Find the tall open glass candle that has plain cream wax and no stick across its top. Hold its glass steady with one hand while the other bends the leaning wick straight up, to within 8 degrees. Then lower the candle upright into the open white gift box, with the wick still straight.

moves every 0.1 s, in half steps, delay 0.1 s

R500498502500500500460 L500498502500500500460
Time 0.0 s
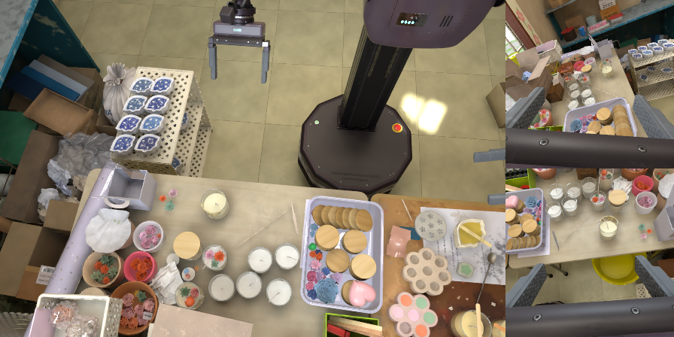C567 R479689388491577437402503518110e491662502 L597679317405530506519543588110e707668379

R500502500500498500460 L498502502500500500460
R497510494498494500460 L492506503502498498460
R492522485498488500500 L480516504504498496460
R485534475498480500460 L468524506505496493460
R480548466496472498460 L456536503509494491460
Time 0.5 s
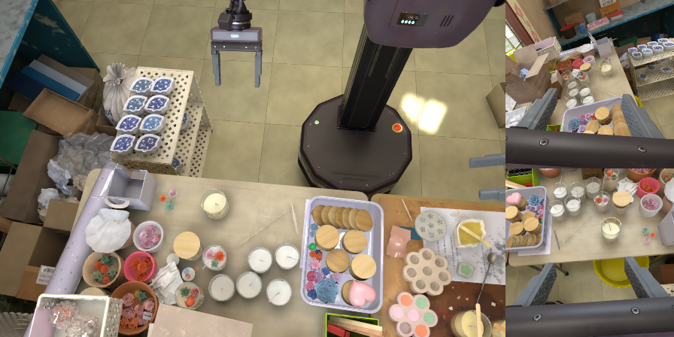C567 R477694385497577436400503508070e490661500 L593683318406533505519540590064e705669377

R476556460494468499460 L444546504511494489460
R475560458494466501460 L438550505513492489460
R475562458494466501500 L436550505513492487464
R475562458494466501500e454500451 L436552505513492487500
R475562458494466501500e453502439 L436554507513492487500
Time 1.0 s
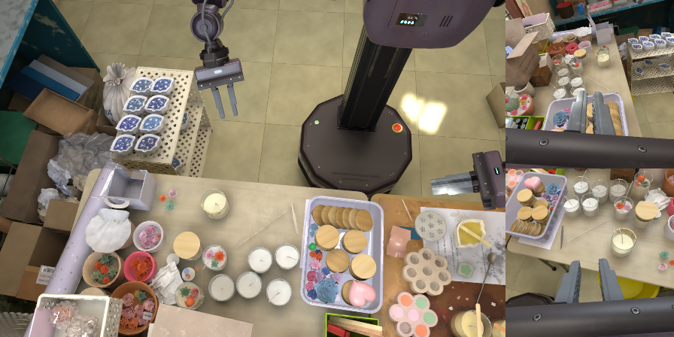C567 R470710374517574435402504479022e483660493 L577695318410543503517528594000e698671370

R475564454494466499500e450498427 L438554507511492487500e452512469
R473568455496466498500e451496417 L438552507511492489500
R473570455496466500500 L438554505513492489500
R472568451494466501500 L438548505511492489500
R473574453494466501500 L438552507511492489500
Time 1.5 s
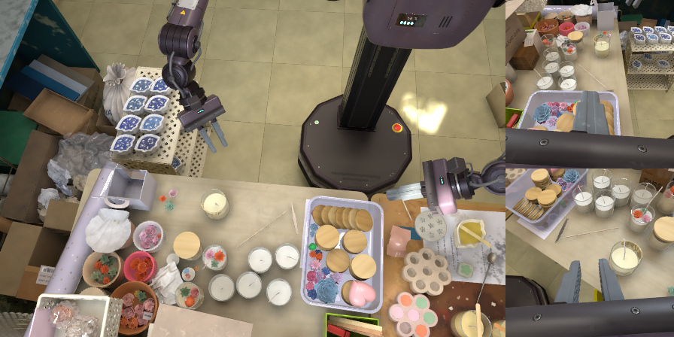C567 R462729361539571441415503448022e469660473 L559710320415553503512515598000e683675361

R470572451494466501500 L438552507511494489500
R477568454496470502500 L438550507509494489500
R490566461500478504500 L440550507509494489500
R507558469505486506500 L449542508509494491500
R523550473505494510500 L458534507507494493500
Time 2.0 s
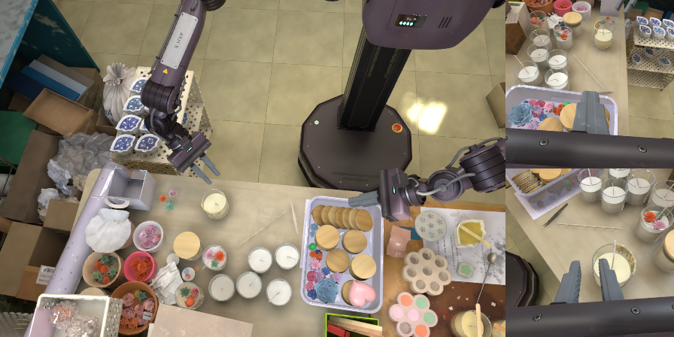C567 R456749348553570452432501426022e463666442 L541725321421562504508503600000e664678355

R528538481505500510500 L472522505504496496500
R521524490505500506500 L485514506502498498500
R511510495502500504500 L492506503502498498500
R506502499 L498502502
hold
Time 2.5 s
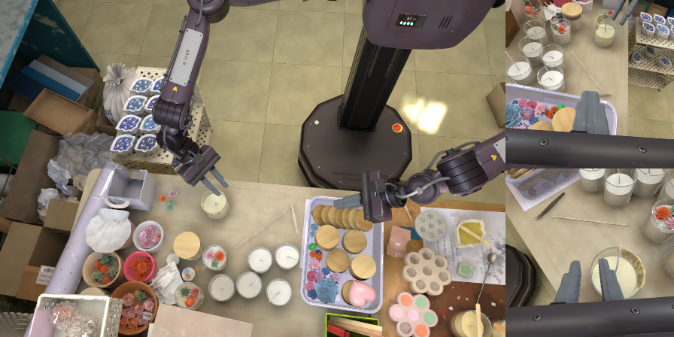C567 R461757343550574456434500425022e464669435 L535730322424564504505500600000e655680354

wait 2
R502498502
hold
R504496504 L504496504
R504496504
hold
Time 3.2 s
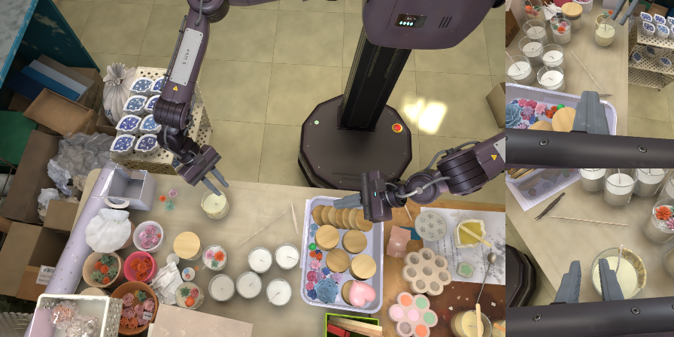C567 R461757344550574456434500425022e464669435 L535730322424564504505500600000e655680354

hold
R502506500502500502500
R504514498504500504500
R504524498502500504500
R502530500
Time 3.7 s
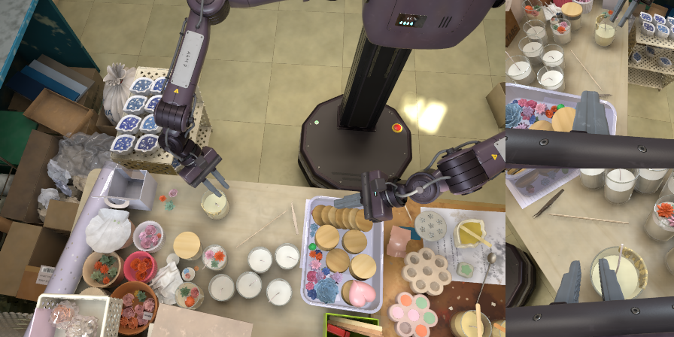C567 R461760343549576457434500425022e464669434 L535730322424564504505500600000e655680354

R502528502 L502498502
R502520504
R502510504
R502502502
hold
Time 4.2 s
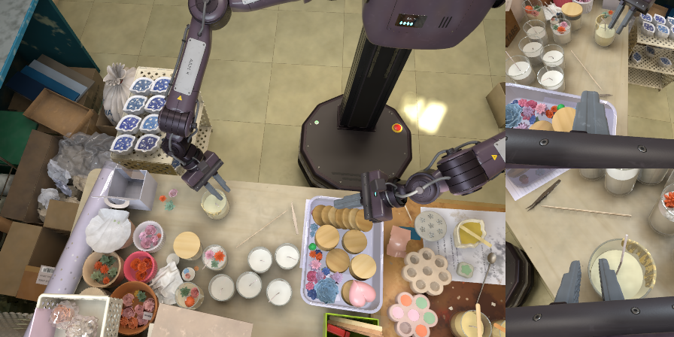C567 R461766343549576457434500425022e464672431 L535730322424564504505500600000e655679354

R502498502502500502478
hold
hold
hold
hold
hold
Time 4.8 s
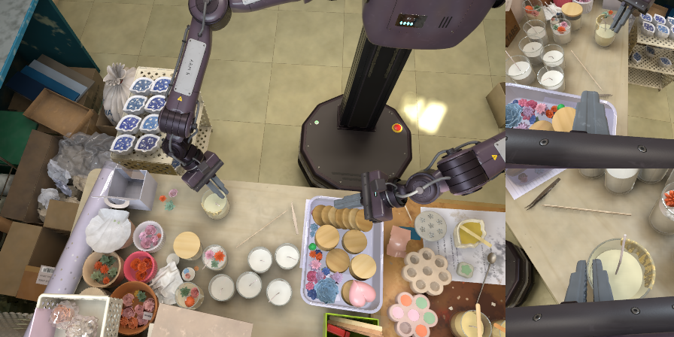C567 R461766343548577458434500425006e464672431 L535730322424564504505500600000e655679354

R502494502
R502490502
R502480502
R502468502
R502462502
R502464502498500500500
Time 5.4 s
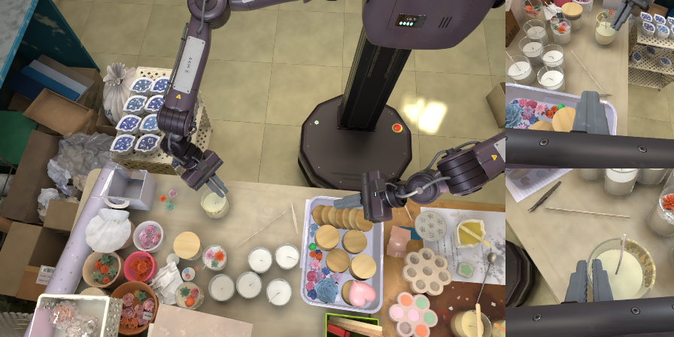C567 R461763343548577458434501425007e464671432 L535730322424564504505500600000e655679354

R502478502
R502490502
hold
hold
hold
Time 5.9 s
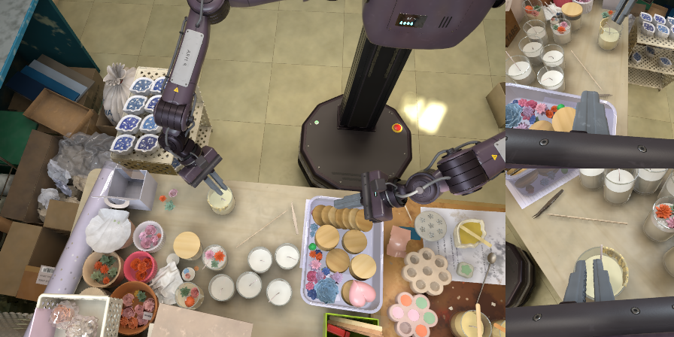C567 R461758343548577457434500425008e464669434 L535730322424564504505500600000e655679354

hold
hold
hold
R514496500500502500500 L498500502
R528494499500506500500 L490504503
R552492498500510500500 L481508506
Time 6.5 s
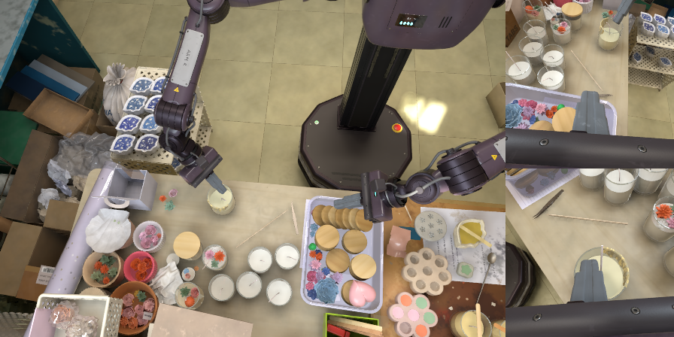C567 R462758343548577457433500426000e464669435 L535730322424564504505500600000e655680354

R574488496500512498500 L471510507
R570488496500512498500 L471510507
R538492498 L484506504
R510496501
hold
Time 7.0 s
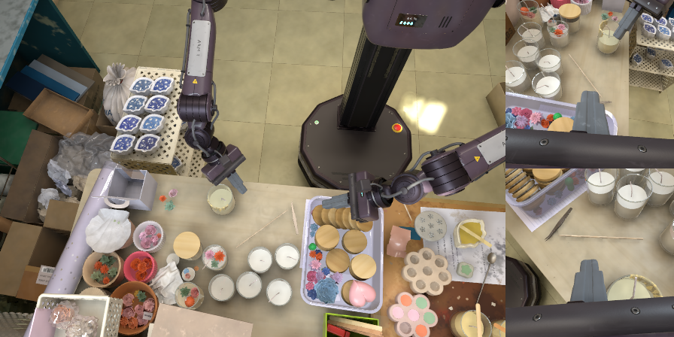C567 R476756341544576453427501432000e463667441 L528733323424564504505500600000e648681354

R502498502500500500522
R502490502
R502480504
R483478512498500500500
R460482524496502498500
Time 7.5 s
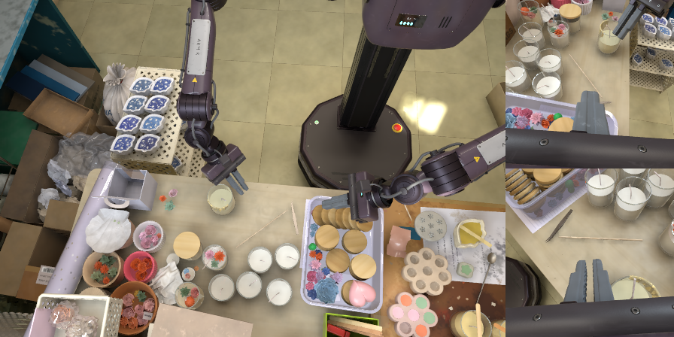C567 R476754341545576453427501432014e463667442 L528733322424564504505500600000e649681354

R451496530
R457514527498502498500
R477522515
R498522502498500500500
R506514497
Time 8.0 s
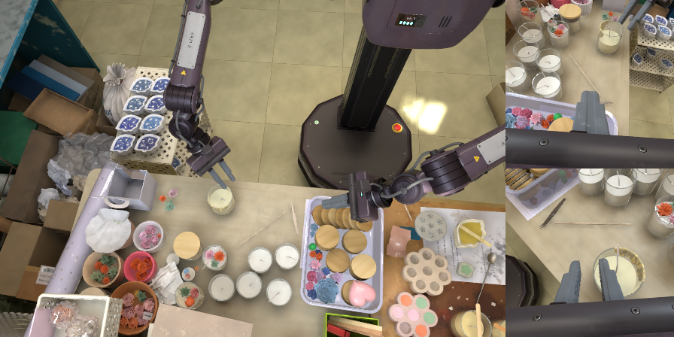C567 R465755347545575451426500433022e463666445 L528733323424564504505500600000e648681354

hold
hold
hold
hold
R504506498502500502500
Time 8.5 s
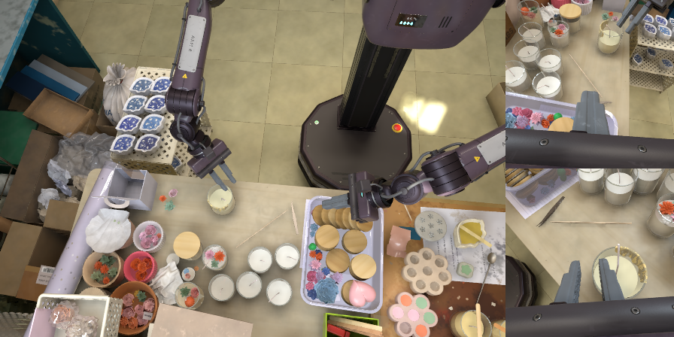C567 R466757347545574450426500433022e463666445 L528733322424564504505500600000e649681354

R503514494504500504500
R503524494504500504500
R502530498
R502528502
R502522504
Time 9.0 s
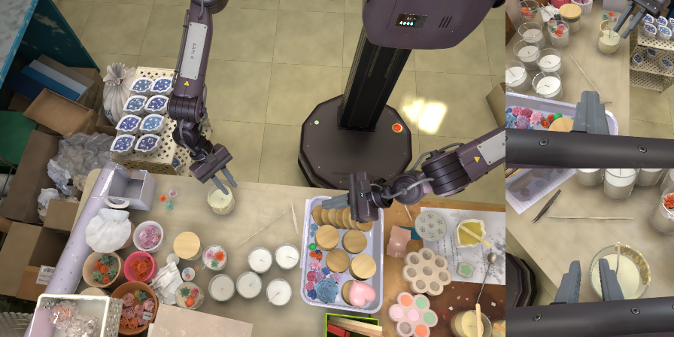C567 R466762345543576452426500433022e463669441 L528733322424564504505500600000e649681354

R502510502
hold
hold
R502498502500502500478
hold
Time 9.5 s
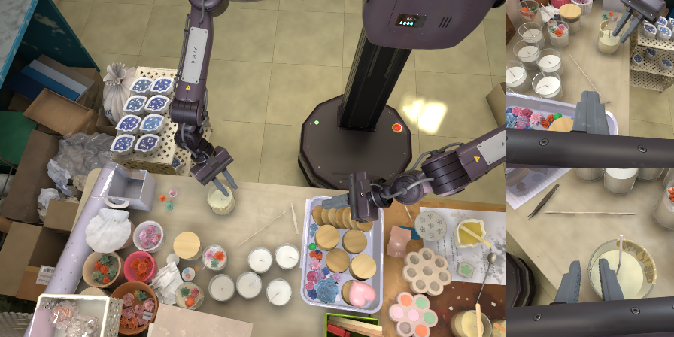C567 R466766345543576452426500433022e463670440 L528733322424564504505500600000e649681354

hold
hold
hold
hold
hold
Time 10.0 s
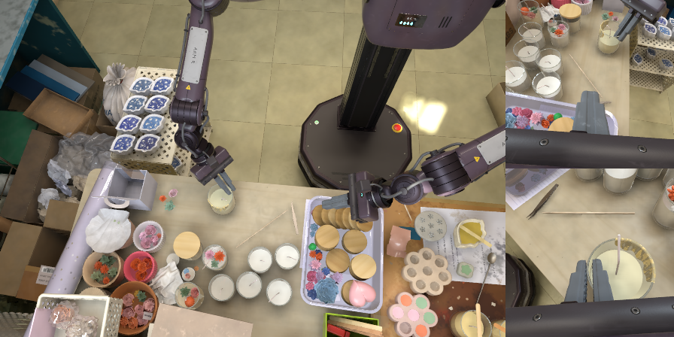C567 R466766345543576452425501434006e463670440 L528733322424564504505500600000e649681354

hold
R502496502
R502490502
R502480502
R502468502
R502462502
R502464502
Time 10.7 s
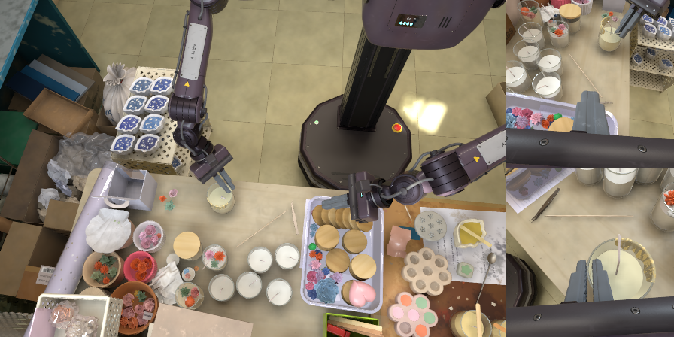C567 R466762346543577452425501434006e463668441 L528733322424564504505500600000e649681354

R502474502
hold
hold
R502496502
hold
R502494502498500502500
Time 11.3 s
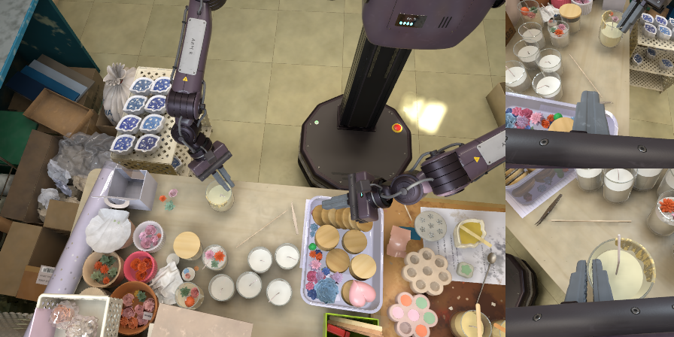C567 R466758346543577452425501434006e463667443 L528733322424564504505500600000e649681354

hold
R506496501 L500498502
R516496500 L496500504
R532496500500504500500 L489504505
R552496498500506500500 L479506506
